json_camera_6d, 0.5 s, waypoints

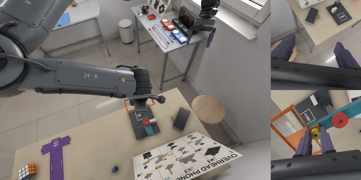R 32 95 608, 10 51 86, -1 86 -51, 23. L 350 -259 677, -17 95 26, -94 -23 25, 94. Base. Camera 818, -10 -51 -86
{"right": {"position": [0.032, 0.095, 0.608], "rotation": [0.995, -0.047, -0.091, -0.006, 0.861, -0.509], "gripper": 0.023}, "left": {"position": [0.350, -0.259, 0.677], "rotation": [-0.298, 0.201, -0.933, -0.940, -0.233, 0.250], "gripper": 0.094}, "base": [0.000, 0.000, 0.000]}

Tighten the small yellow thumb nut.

{"right": {"position": [0.031, 0.095, 0.609], "rotation": [0.373, 0.780, -0.502, -0.922, 0.371, -0.109], "gripper": 0.000}, "left": {"position": [0.350, -0.259, 0.677], "rotation": [-0.298, 0.201, -0.933, -0.940, -0.233, 0.250], "gripper": 0.094}, "base": [0.000, 0.000, 0.000]}
